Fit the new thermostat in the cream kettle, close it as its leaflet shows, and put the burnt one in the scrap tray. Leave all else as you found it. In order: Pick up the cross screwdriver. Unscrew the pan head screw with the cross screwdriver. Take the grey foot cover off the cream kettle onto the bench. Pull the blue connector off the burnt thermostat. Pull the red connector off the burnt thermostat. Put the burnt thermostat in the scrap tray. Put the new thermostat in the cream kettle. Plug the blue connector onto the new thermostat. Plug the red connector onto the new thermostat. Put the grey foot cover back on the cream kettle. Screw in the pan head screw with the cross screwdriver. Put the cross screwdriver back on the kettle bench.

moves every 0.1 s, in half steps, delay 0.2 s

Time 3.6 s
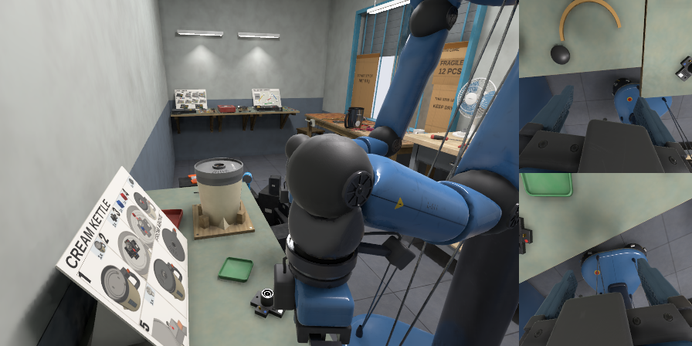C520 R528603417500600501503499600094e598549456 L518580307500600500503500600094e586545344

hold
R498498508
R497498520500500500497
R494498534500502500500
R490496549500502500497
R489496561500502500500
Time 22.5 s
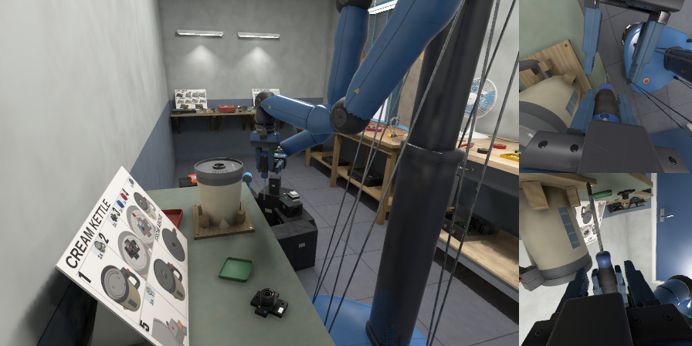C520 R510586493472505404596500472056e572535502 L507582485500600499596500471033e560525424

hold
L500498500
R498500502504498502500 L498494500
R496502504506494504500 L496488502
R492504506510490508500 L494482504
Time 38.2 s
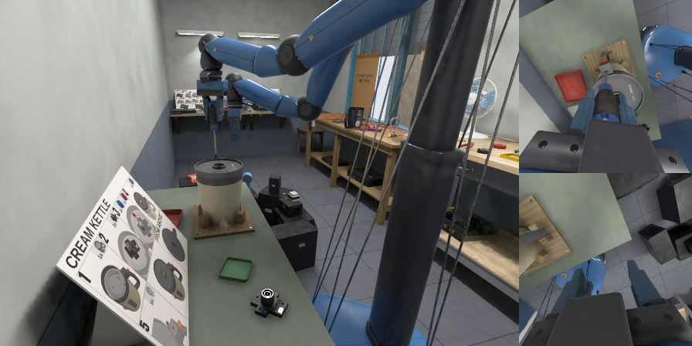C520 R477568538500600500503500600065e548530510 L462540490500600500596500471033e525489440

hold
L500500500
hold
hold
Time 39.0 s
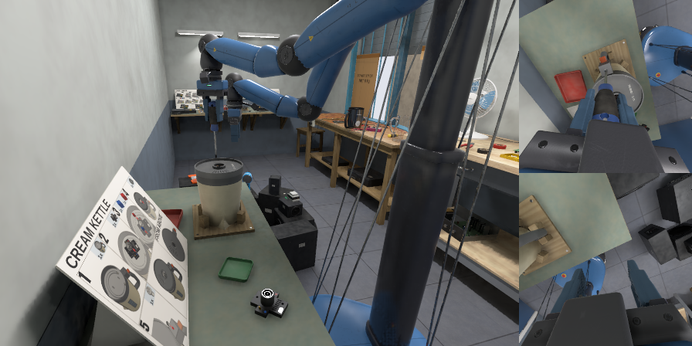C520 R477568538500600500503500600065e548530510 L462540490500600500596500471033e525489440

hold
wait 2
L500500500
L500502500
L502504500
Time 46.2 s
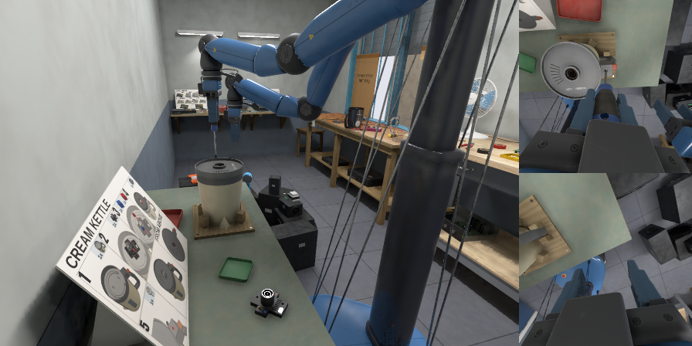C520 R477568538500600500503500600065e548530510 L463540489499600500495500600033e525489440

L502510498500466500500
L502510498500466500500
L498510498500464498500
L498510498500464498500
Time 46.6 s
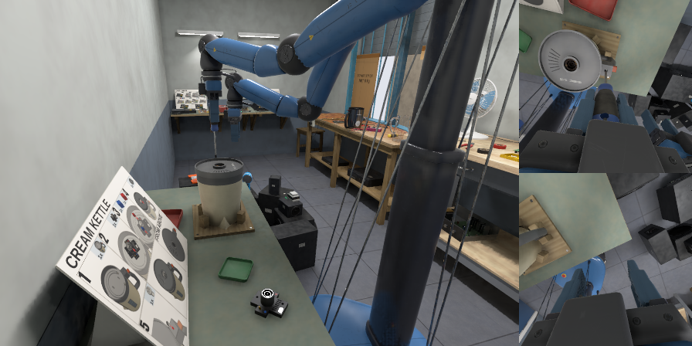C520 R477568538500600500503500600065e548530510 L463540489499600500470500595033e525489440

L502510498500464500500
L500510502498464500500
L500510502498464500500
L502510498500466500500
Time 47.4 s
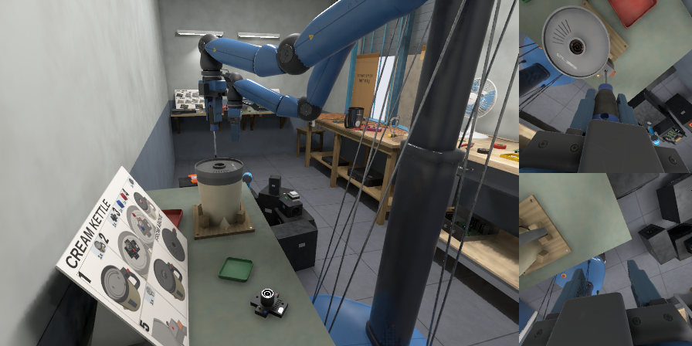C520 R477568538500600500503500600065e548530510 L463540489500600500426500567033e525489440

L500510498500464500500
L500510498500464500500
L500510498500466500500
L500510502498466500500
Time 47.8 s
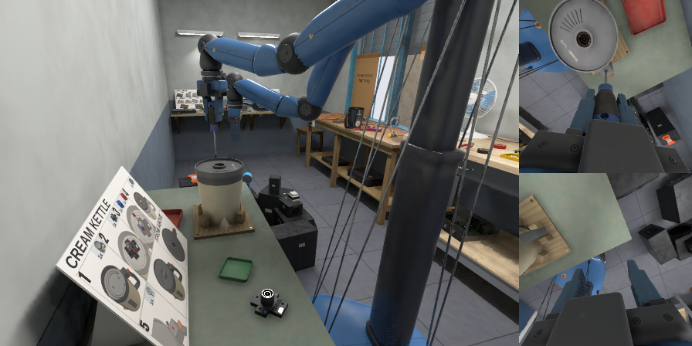C520 R477568538500600500503500600065e548530510 L463540489500600500411500545033e525489440

L500510500498464500500
L500510498500464500500
L500508498500464500500
L502510498500464500500
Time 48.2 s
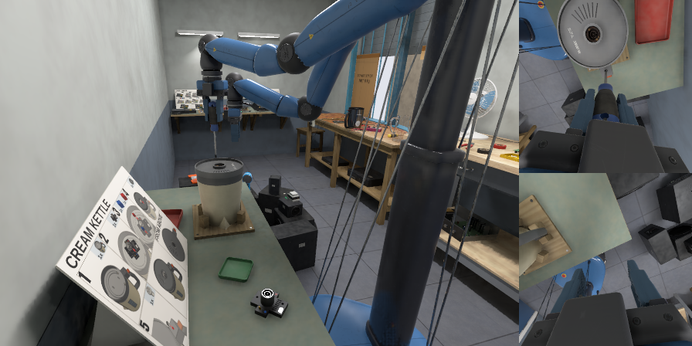C520 R477568538500600500503500600065e548530510 L464540489500600499402500520033e525489440

L500510498500464500500
L498510498500466498500
L498508498500468498500
L500500498
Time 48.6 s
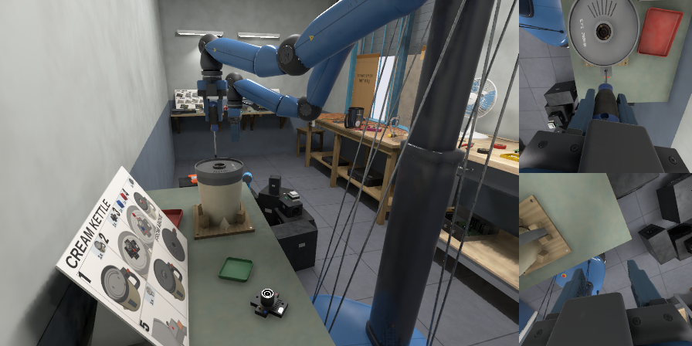C520 R477568538500600500503500600065e548530510 L464540489499600500400499493033e525489440

L500498498500500500500
L500498502498508500500
L500498502498508500500
L502496500
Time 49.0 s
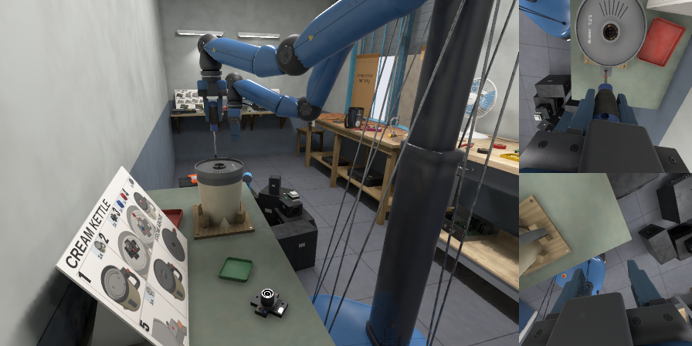C520 R477568538500600500503500600065e548530510 L463540489500600500402500481033e525489440

L502494500
L500494500
L500494500
hold
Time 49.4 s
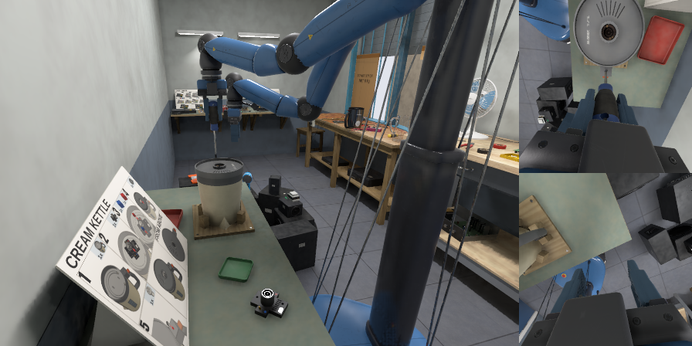C520 R477568538500600500503500600065e548530510 L464539490500600499401500484033e525489440

hold
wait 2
L500498500
L502498500500500502500
L504498500500506502500
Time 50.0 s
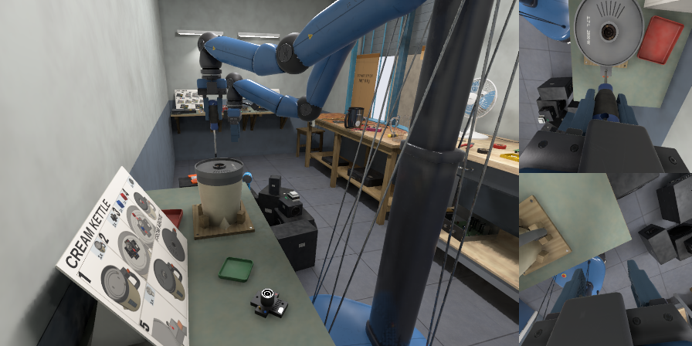C520 R477568538500600500503500600065e548530510 L463539490500600499401500484033e525488440

L502500500500538500500
L502498500500572500500
L502498500500586500500
L502500500500588500500
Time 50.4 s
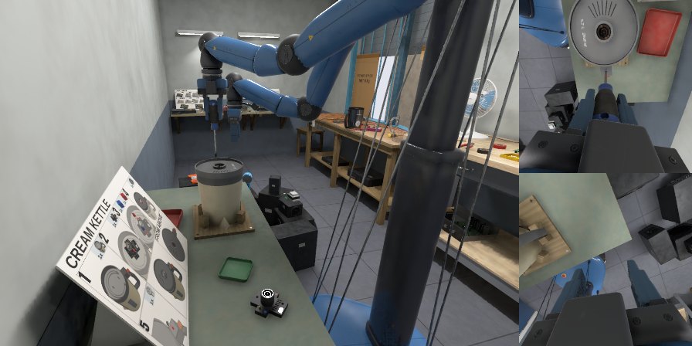C520 R477568538500600500503500600065e548530510 L464539490499600499400500505033e525489440

L500500500500588500500
L502498498500590500500
L502498498500590500500
L498500498500588498500
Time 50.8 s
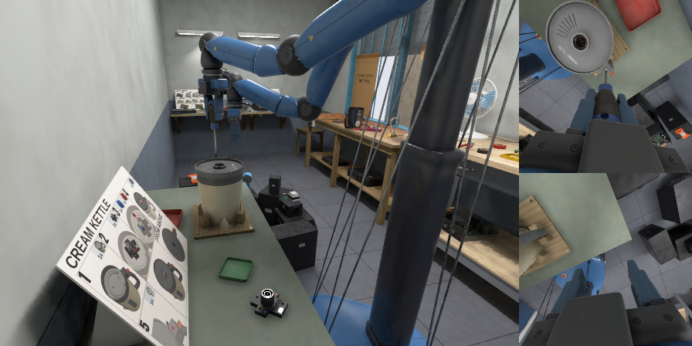C520 R477568538500600500503500600065e548530510 L464539489499600500425499566033e526489440

L498500498500588498500
L500498500500590500500
L502498500500590500500
L502498500500590500500
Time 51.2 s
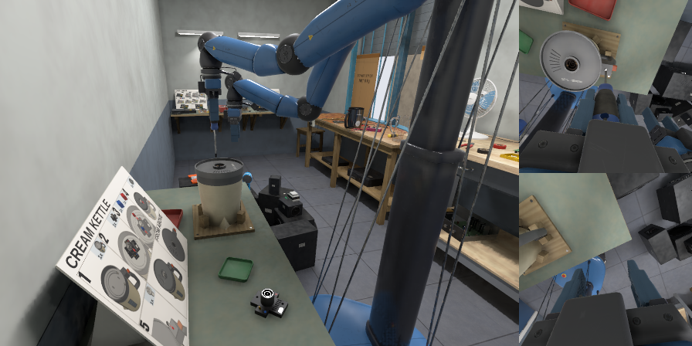C520 R477568538500600500503500600065e548530510 L463539489500600500483500599033e525489440

L502498500500590500500
L500498500500588500500
L500498500500588500500
L500498498500590500500
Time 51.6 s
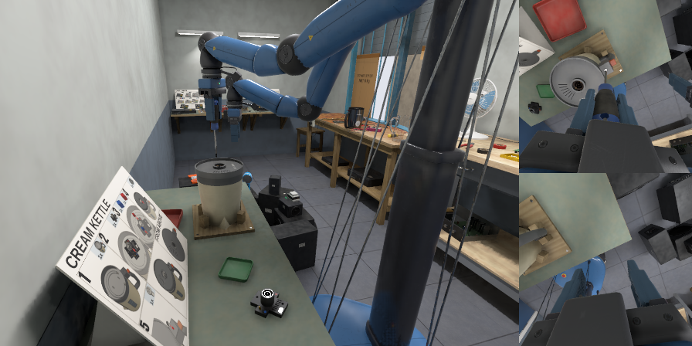C520 R477568538500600500503500600065e548530510 L463539489500600500550500587033e525489440

L500500498500590500500
L500500500500590500500
L500498502500590500500
L500498502500588500500
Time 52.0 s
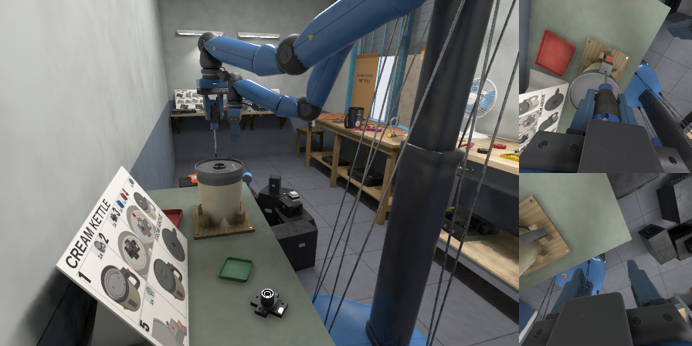C520 R477568538500600500503500600065e548530510 L462539489501600500593499536033e525489440

L500498500500588500500
L502498500500590500500
L502498500500590500500
L500500500500590500500
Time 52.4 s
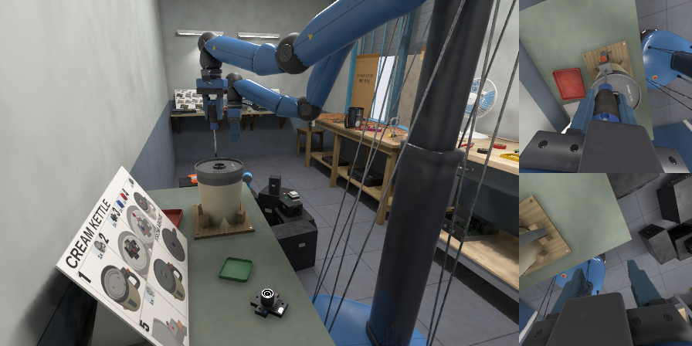C520 R477568538500600500503500600065e548530510 L462538490501600500595499470033e525488441

L500500500500590500500
L500498500500588500500
L500498500500588500500
L500498500500584500500
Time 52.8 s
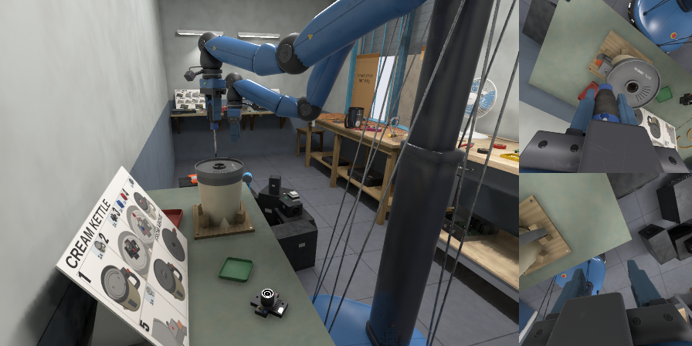C520 R477568538500600500503500600065e548530510 L463539490501600499554499416033e525488441

L502500500500552500500
hold
L500498496502502500500
L500498496
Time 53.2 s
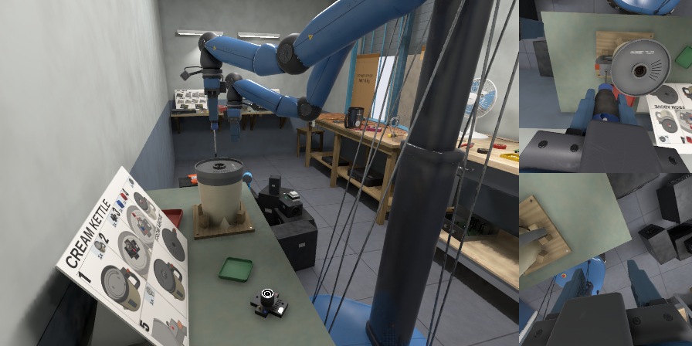C520 R477568538500600500503500600065e548530510 L463539490500600499509499400033e525489441

L502500500500500500500
hold
hold
L500498500
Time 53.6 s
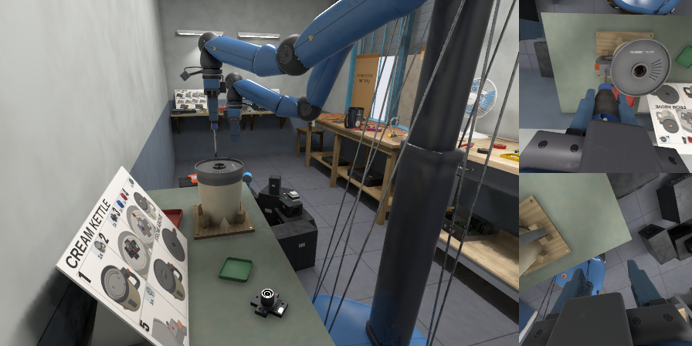C520 R477568538500600500503500600065e548530510 L463539490500600499509499400033e525489440

hold
L500500500
L500504500
L500504500
L502504500
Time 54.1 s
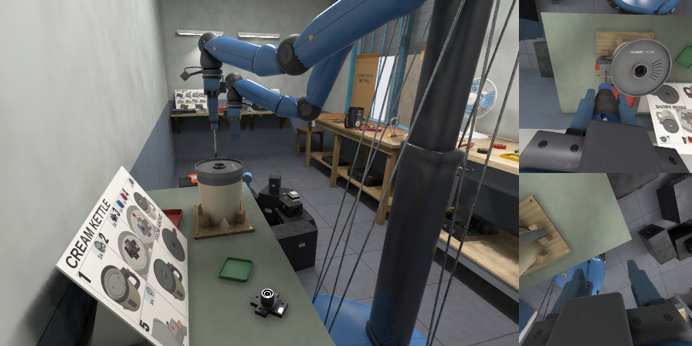C520 R477568538500600500503500600065e548530510 L463539490500600499509499400033e525489440

L502504500
L502506500
L500506500
hold
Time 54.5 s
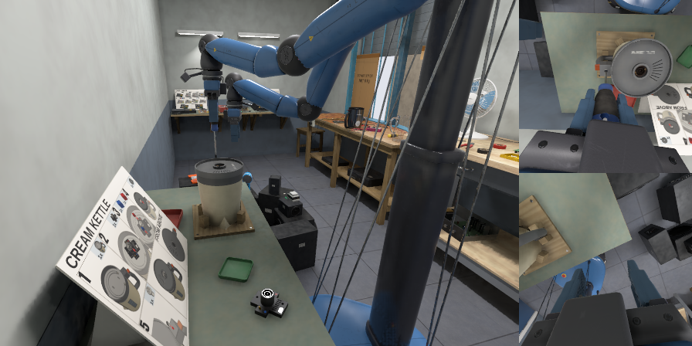C520 R477568538500600500503500600065e548530510 L463540490500600499509499400033e526489440

hold
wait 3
L502506498
L502508498
hold
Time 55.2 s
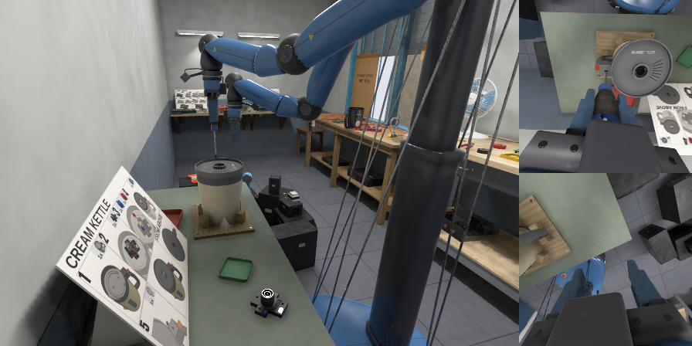C520 R477568538500600500503500600065e548530510 L463540490500600499509499400033e525489440

L502508498500496500500
L502510500500476500500
L500510498500454498500
L500510498500446498500
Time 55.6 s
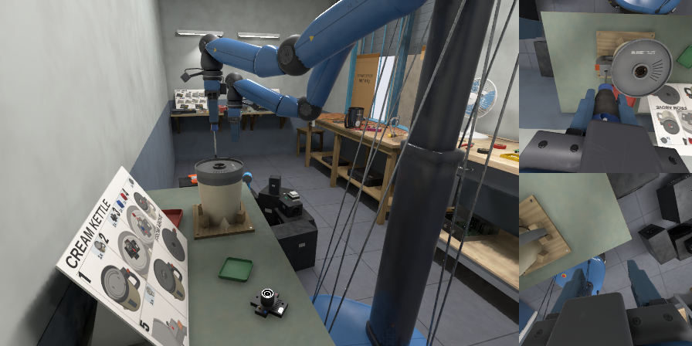C520 R477568538500600500503500600065e548530510 L463540490500600500509500400033e526490440

L500510498500444498500
L502510502498442500500
L502510502498440500500
L500510498500442498500
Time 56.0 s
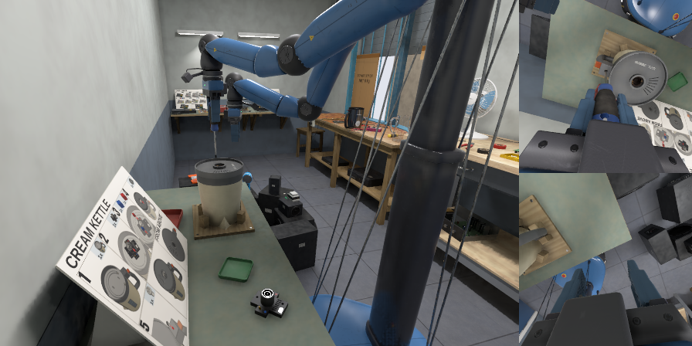C520 R477568538500600500503500600065e548530510 L463540490500600500541500409033e525489440

L500510498500442498500
L500510498500442498500
L504510500500442500500
L504510498500442500500
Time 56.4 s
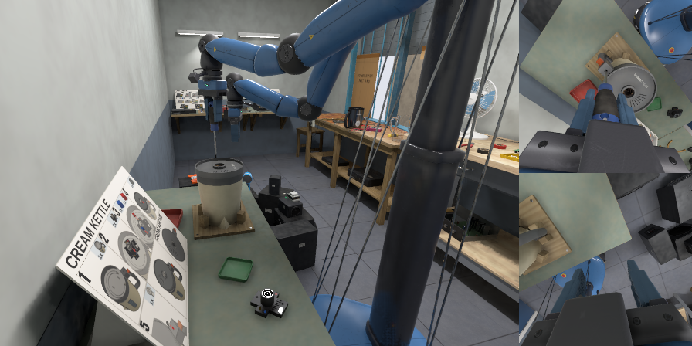C520 R477568538500600500503500600065e548530510 L462540490500600500579500439033e525489441

L500510498500442498500
L502510500500442498500
L500510500500442498500
L500510500500444498500
